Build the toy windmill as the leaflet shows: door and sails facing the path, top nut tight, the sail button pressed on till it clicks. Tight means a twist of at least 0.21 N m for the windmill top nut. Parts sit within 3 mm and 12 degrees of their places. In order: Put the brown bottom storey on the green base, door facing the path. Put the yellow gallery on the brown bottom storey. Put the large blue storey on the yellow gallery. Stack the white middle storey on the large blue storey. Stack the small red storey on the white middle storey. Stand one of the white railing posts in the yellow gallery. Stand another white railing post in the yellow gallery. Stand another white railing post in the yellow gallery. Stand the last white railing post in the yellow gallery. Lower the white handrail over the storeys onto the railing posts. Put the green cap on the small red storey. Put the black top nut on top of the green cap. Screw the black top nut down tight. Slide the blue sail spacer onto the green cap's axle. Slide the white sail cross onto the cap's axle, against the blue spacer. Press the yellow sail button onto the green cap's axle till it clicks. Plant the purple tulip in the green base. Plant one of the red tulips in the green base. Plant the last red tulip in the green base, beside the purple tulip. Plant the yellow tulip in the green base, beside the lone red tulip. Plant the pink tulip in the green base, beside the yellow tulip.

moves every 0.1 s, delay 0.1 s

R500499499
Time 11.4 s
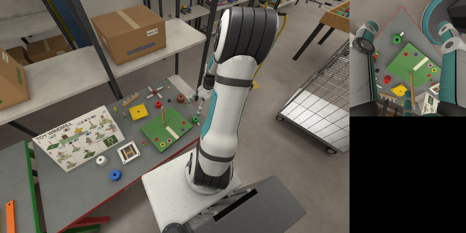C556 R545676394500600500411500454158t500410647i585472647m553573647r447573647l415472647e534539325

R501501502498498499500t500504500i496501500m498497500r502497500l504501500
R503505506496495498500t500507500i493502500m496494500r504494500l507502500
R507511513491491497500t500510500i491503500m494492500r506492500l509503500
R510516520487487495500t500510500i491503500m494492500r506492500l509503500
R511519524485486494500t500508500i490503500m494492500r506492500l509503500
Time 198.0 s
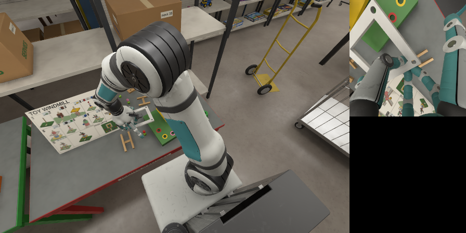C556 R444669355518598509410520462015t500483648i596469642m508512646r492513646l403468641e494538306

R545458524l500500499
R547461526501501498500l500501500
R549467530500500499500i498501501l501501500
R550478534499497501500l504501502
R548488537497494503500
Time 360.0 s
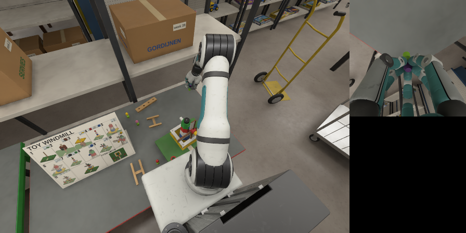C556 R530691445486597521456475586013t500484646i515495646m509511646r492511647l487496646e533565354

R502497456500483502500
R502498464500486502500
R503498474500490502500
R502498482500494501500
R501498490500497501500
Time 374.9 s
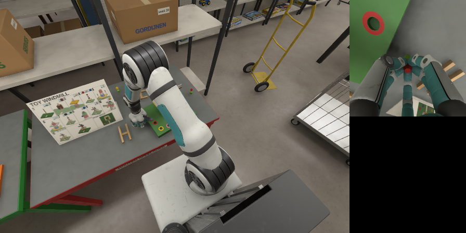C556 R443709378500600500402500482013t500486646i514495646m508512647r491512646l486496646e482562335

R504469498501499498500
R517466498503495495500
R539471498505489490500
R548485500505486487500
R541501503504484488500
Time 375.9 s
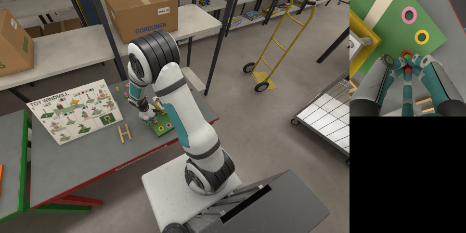C556 R465700379519598511412522458013t500486646i514495646m508512647r491512646l486496646e488553330

hold
hold
R501501501497500502500
R502502503495500505500
R503502504495499505500
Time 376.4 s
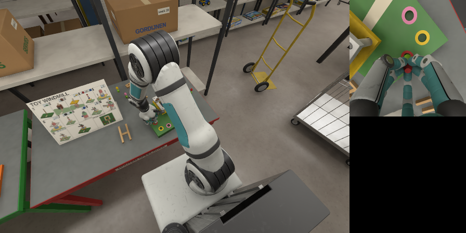C556 R465700380518598509412521458013t500486646i514495646m508512647r491512646l486496646e489553331

R503502503495499504500i488504493r507490493l511503494
R502501502497500503500
hold
hold
hold
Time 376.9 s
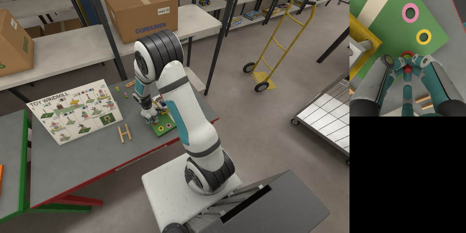C556 R465702381512599503411512456013t500486646i514495646m508512647r491512646l486495646e491554334

R501499499
R501500499
hold
R501501499
R501501499
R501501499
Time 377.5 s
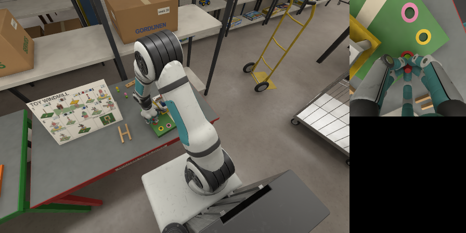C556 R465702381512599503411512456013t500486646i514495646m508512647r491512646l486495646e491554334

R501501500
R501502500
R501502500
R501502500
R501501499
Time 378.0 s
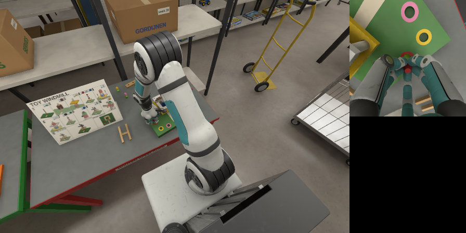C556 R465704381512599503411512456013t500486646i514495646m508512647r491512646l486495646e490555335

hold
hold
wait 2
R501500500t500507497i491504494m495491495r506493495l508503496
Rt500502499i497501498m498497498r502498498l503501499
Rt500499500i501500500m500501500r499500500l499500500
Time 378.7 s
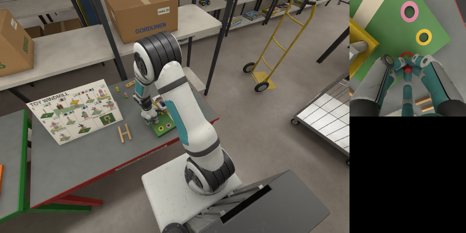C556 R465704381512599503411512456013t500486646i514495646m508512647r491512646l486495646e490556335

hold
Rt500499500m500501500r500501500
Ri501500500m501501500r500501500l499500500
Rt500497500i503499500m502502500r499503500l497499500
Rt500494500i507498500m504505500r496505500l493498500
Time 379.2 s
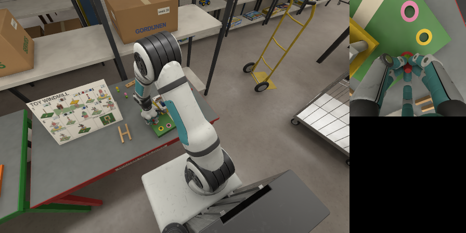C556 R465704381512599503411512456017t500484647i515495647m509514647r490513647l484495647e490556335

Rt500494500i506498500r497505500l494498500
Ri504499500m503503500l496499500
hold
hold
hold
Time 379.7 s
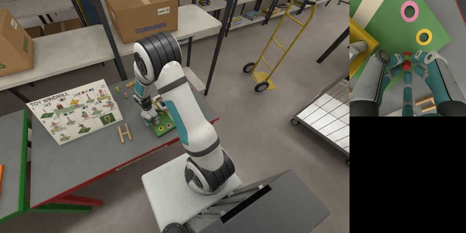C556 R465704381512599503411512456029t500477647i522493647m513518647r487518647l478493646e490556335

hold
hold
R501493499501500499500
R500488498503500498500
R498486497506500495500
R499485494509499493500
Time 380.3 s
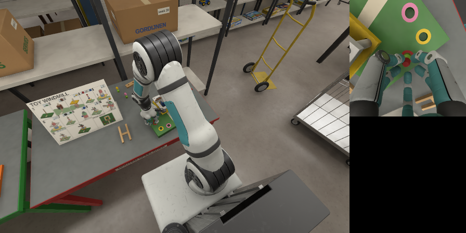C556 R465701380515599506411516457030t500477647i522493647m514518647r487519647l478493647e490554333

R506483482508493494500
R517481469504488498500t500499500i501500500m500501500r499501500l499499500
R537485468500491502500
R554492476498498505500
R562496493498510507500
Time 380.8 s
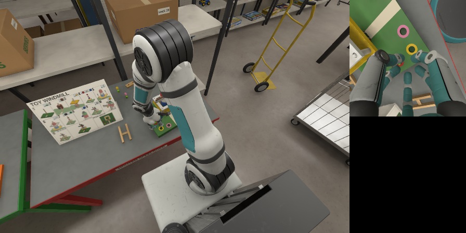C556 R476693369517597516418523448031t500476647i522493647m514519647r486519647l477493647e495544322

R563497509499521508500
R560497520501527507500
R556497525502528506500
R553498533502529505500
R551499539502529505500
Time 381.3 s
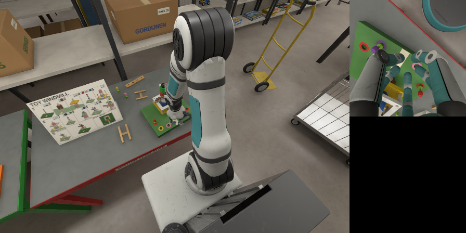C556 R507692377509599512401510487032t500476647i523493647m514519647r486520647l477492647e514539324

R547501544502528504500
R543503548501526504500
R536507552501523503500
R530510555500519503500
R522510557499515502500
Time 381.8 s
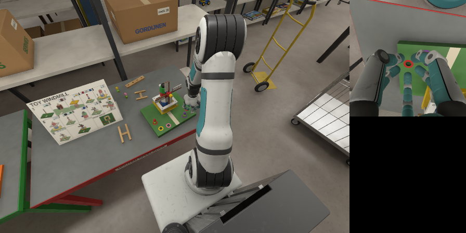C556 R530694402506599510406502534032t500476647i523493647m514519647r486520647l477492647e526546337

R515509558499511502500
R507508556499507502500
R502506554499504502500
R498504551499502501500
R497501548499501501500
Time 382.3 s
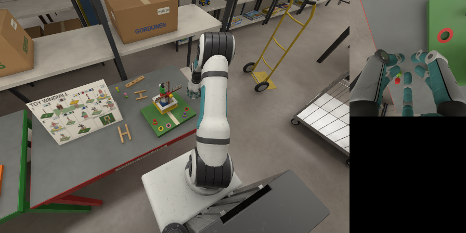C556 R535699433503600505413500549032t500476647i523493647m514519647r486520647l477492647e530564354

R496497543499501501500
R496493538499501501500
R497490530498500501500
R498491521498500501500
R499501511499500501500
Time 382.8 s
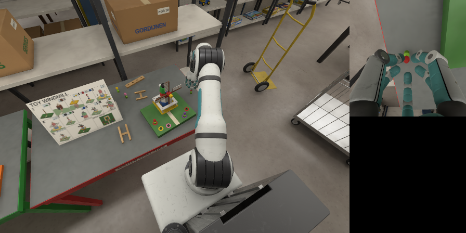C556 R534697454501600501413500550032t500476647i523493647m514519647r486520647l477492647e530582364

R500510504
R500509500
hold
hold
hold
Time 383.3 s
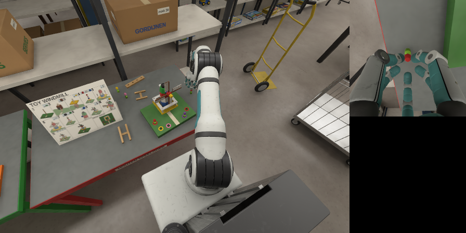C556 R533700456500600500413500550032t500476647i523493647m514519647r486520647l477492647e530588366

hold
hold
hold
R499498498
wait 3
R501508500
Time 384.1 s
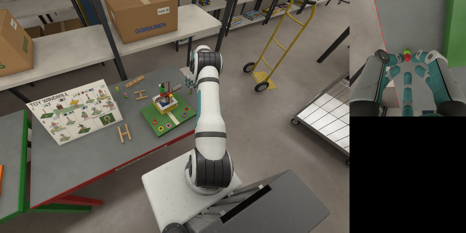C556 R533700455500600500413500550032t500476647i523493647m514519647r486520647l477492647e530587366

R501517501
R501520501
R501516500
R501513499
R500509499
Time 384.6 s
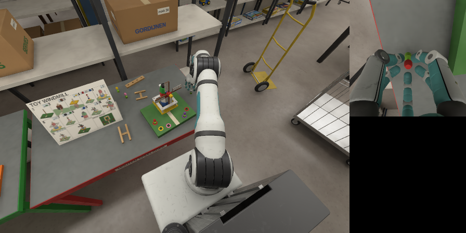C556 R534708456500600500413500550032t500476647i523493647m514519647r486520647l477492647e530593368

R500505499
hold
hold
Rt500502500i498500500m498498500r501498500l501501500
Rt500506500i495501500m497495500r503496500l505502500
Rm497495500r503496500
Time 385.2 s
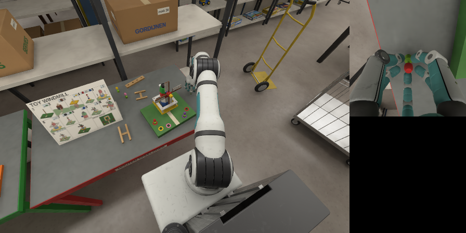C556 R534710456500600500413500550030t500477647i522493647m513518647r486519647l478493647e530595368

Rt500506500i495502500m496495499r503496500l505502500
Rt500506500i495502500m496495499r503496500l505502500
Rt500506500i495502500m496495500r503496500l505502500
Rt500506500i494502500m497496500r503495500l505502500
Rt500500499i494502499m500500499r501499499l501500499
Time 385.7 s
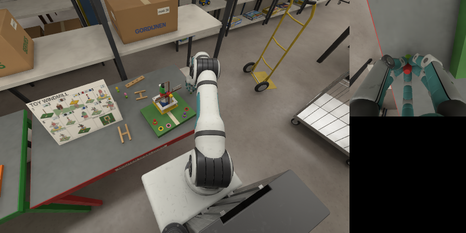C556 R534710456500600500413500550015t500486648i514495647m509513648r490514648l484495647e530595368

Rt500502498i498501499m498497498r502497498l503501498
Rt500507496i495502496m495492495r505493495l508502496
Rt500511495i490503494m492489494r508489494l512504494
Rt500512494i487504492m490487492r509487492l514505492
hold
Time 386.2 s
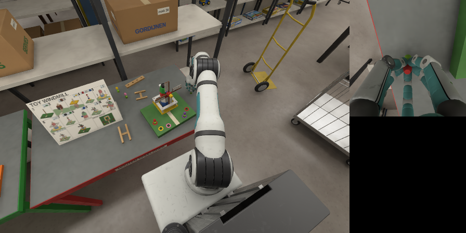C556 R534710456500600500413500550013t500487647i513496647m508512647r491513647l485496647e530595368

R500498499l513504493
R500493499t500511495i488504493
R501486499
R500478499
R499472496500499501500
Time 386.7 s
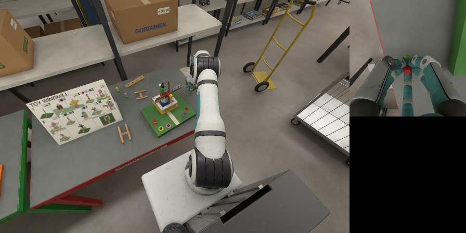C556 R534707456500600500413500550013t500487648i512496646m508512648r491513647l485495647e530593368

R499470486500493503500
R500471474500487504500
R499478463500485505500
R498487456499485505500
R498493452499485505500
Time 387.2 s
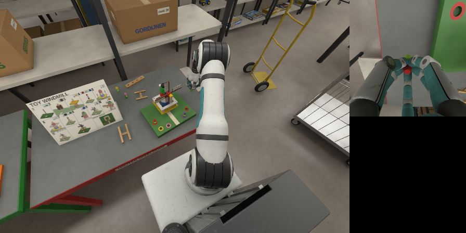C556 R533693444494600500406494533013t500487648i512496646m508512648r491513647l485495647e532575361

R496497450499486505500
R493500447499486504500
R490502446500485503500
R486508455501486501500
R484514468501488499500t500511494l513506493
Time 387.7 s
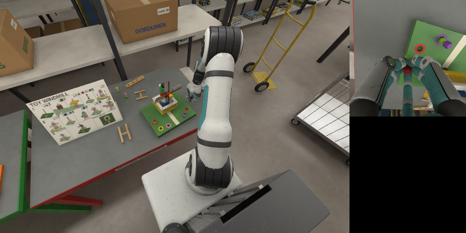C556 R529693416487599498401487506013t500487648i512496646m508512648r491513647l485495647e532558349

R486516483500492499500
R491513495
R496507499
hold
R500500499
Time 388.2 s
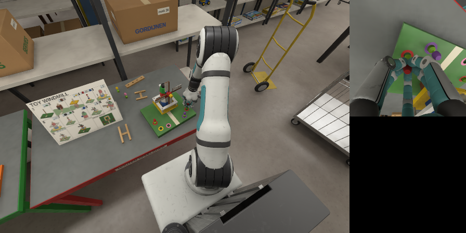C556 R524700410488599497401488496013t500487648i512496646m508512648r491513647l485496647e529558349

hold
hold
hold
R501500499
R501502500501500500500
R500504500
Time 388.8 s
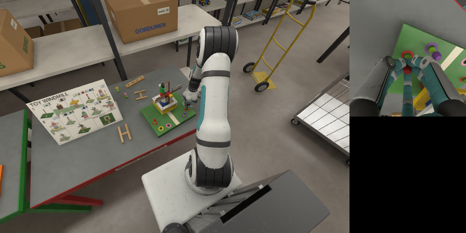C556 R524700411488599497401488497013t500487648i512496646m508512648r491513647l485496647e529558349

R500504500
R500503500
R500502499i489503494m490488491
R500501499
R500501499
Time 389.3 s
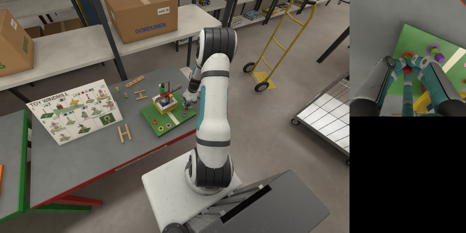C556 R523703411488599498401488496013t500487648i512496646m508512648r491513647l485496647e529559350

R501502499
R500502499
R500502499
R500502499
R501502499
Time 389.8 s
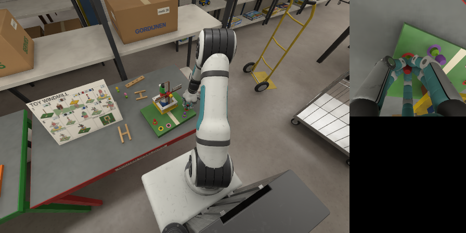C556 R523704411488599498401488496013t500487648i512496647m508512648r491513647l485496647e529560351

hold
R500499499
hold
hold
hold
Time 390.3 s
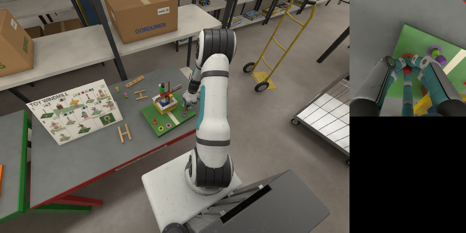C556 R523705411488599498401488496013t500487648i512496647m508512648r491513647l485496647e529560351

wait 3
R501500500t500510495i490503495m491489493r507488493l512505493
Rt500505498i495501498m496495497r503494497l506502497
Rt500499500i501500500m500500499r500501500l499500500
R500500500m500501500
Rr500500499
Rt500499500i501500500m500501500r500500499l499500500
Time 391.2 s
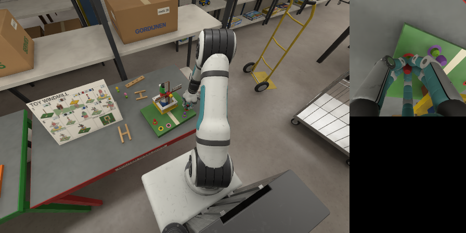C556 R524705411488599498401488496016t500486648i514496647m509513648r490515648l484495648e529561351

Rt500498500i502499500m501501500r499501500l498499500
Rt500493499i506498499m503504499r497504499l495498499
Rt500492499i508497499m505506499r495506499l493497499
Ri506498500m504504499r496504499l495498499
Rr498501500l498499500
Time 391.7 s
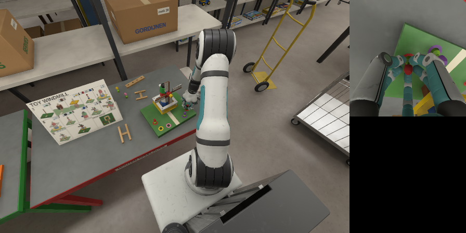C556 R523705411488599498401488496026t500480647i518494646m511517647r488518646l480494647e529561351

Rr500499501
hold
Rr501499500
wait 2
R501493499501500501500
R502487499501500503500
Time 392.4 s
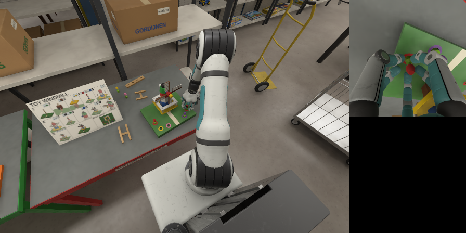C556 R523705411488599498401488496030t500477647i521493646m514519647r486519647l478493647e529561351

R504482499500500506500
R506481503500501509500t500499500i501499500m500501500r500501500l499500500
R506482521499502507500
R503485539498501502500
R491487548499499498500i501500500
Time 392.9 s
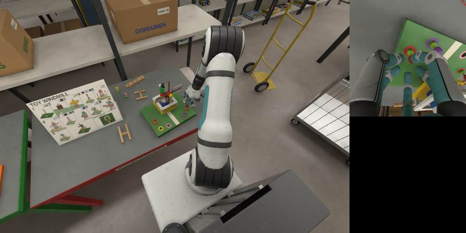C556 R525696415478598498402478498031t500476647i522493646m514519647r486519647l477493647e533558349

R479488549501497495500
R471488546502496494500
R468487542502497495500
R471488535503498495500
R476490527503498496500
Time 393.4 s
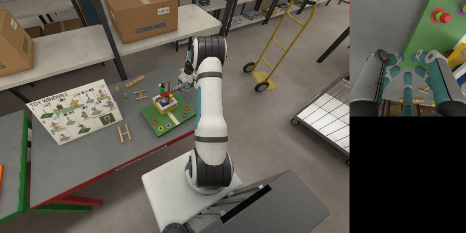C556 R515690441486599497401486493032t500476647i523493646m514519647r486519647l477493647e526570358

R482492518502499497500
R488494511502499498500
R495497505
R499498501
hold
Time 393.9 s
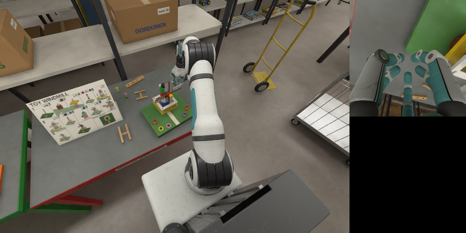C556 R506686450491600500401491490032t500476647i523493646m514519647r486519647l477493647e520575360

hold
B501502500
B505507500
B511515500
B517523501
B523530501
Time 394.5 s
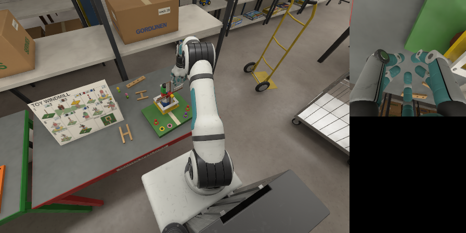C556 R505686451491600501401491490032t500476647i523493646m514519647r486519647l477493647e519575361

B527537502
B531543502
B535547502
B538550501
B539553502
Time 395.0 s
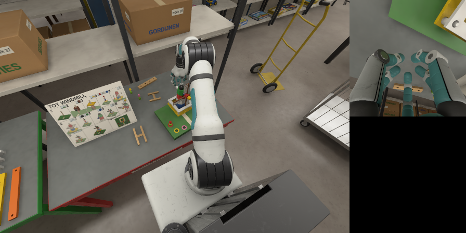C556 R506686451491600501401491490032t500476647i523493646m514519647r486519647l477493647e520575361

B540555502
B540555502
B539554502
B538552502
B536548502
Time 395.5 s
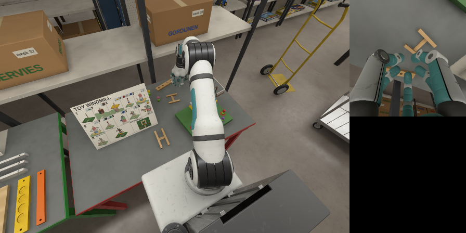C556 R506686450491600501401491490032t500476647i523493646m514519647r486519647l477493647e520575360

B532543502
B528538501
B523532501
B518525501
B513518501
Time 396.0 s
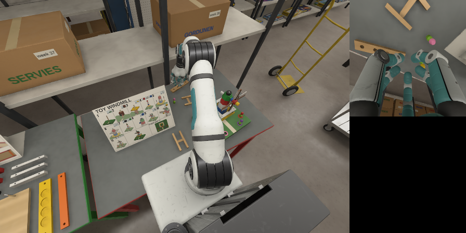C556 R507686450491600501401491490032t500476647i523493646m514519647r486519647l477493647e521575360

B508510500
hold
hold
hold
hold
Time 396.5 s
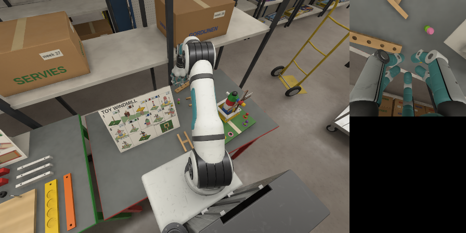C556 R506686450491600501401491490032t500476647i523493646m514519647r486519647l477493647e520575360

hold
R491505497500503499500
R481512494499507498500
R467521492499512496500
R460525491499515495500
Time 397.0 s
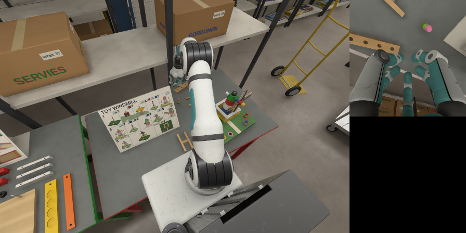C556 R502689449492600500400493495032t500476647i523493646m514519647r486519647l477493647e518576361

R466517492499515495500
R478508494500513496500
R490508496501508498500
R498512498
R501509499
